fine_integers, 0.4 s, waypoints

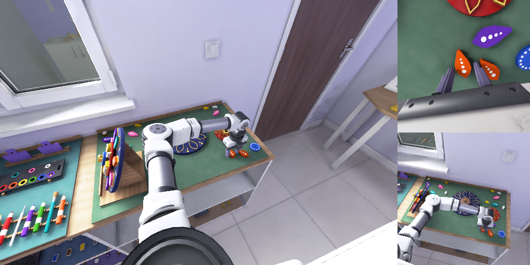R 674 -353 780, 0 0 -100, 11 -99 0, 46. Base. Camera 247 -26 1441, 67 -22 -71, -31 -95 0
67437,-35273,78012,31347,1704,-12,4606,0,0,0

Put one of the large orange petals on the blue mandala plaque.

67437,-35273,77812,31321,1778,0,2405,0,0,0
